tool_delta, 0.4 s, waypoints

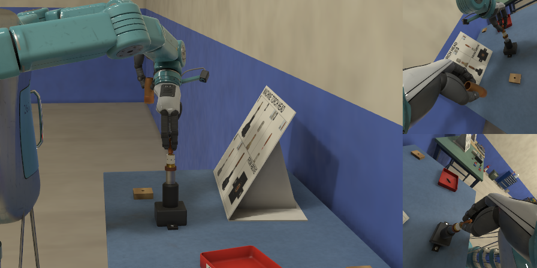R -64 355 1502, 0 100 -1, -7 -1 -100, 2, tips 15 36 123, 24 54 125, 6 53 124. L -138 266 1832, 0 100 1, -87 0 49, 18, tips 15 -30 124, 24 -63 125, 7 -63 124. Base. Camera 545, 0 22 98, 100 -2 0

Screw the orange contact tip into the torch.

R500500500501500507498t503512496i498495497m501497499 L500500500500500500485t504476491i497513496m499512495 B500500500
